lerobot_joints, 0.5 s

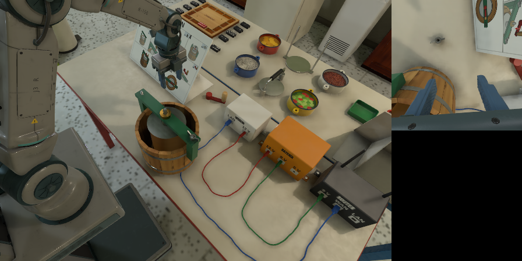R joints -21 26 -5 104 2 50 102, 535 139 194, 0 -1 -100, 100 5 0, 60. Torso joints 517. Base. Camera 220 -376 786, 36 41 -84, 79 -61 4
{"j1.pos": -20.7, "j2.pos": 26.1, "j3.pos": -5.2, "j4.pos": 103.6, "j5.pos": 2.2, "j6.pos": 50.4, "j7.pos": 101.6, "grip.pos": 55, "t1.pos": 516.7, "forward.pos": 0.0, "left.pos": 0.0, "turn_left.pos": 0.0}

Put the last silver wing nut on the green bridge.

{"j1.pos": -24.9, "j2.pos": 33.1, "j3.pos": -2.8, "j4.pos": 112.8, "j5.pos": 1.4, "j6.pos": 34.1, "j7.pos": 100.1, "grip.pos": 55, "t1.pos": 516.8, "forward.pos": -0.1, "left.pos": 0.0, "turn_left.pos": 0.0}
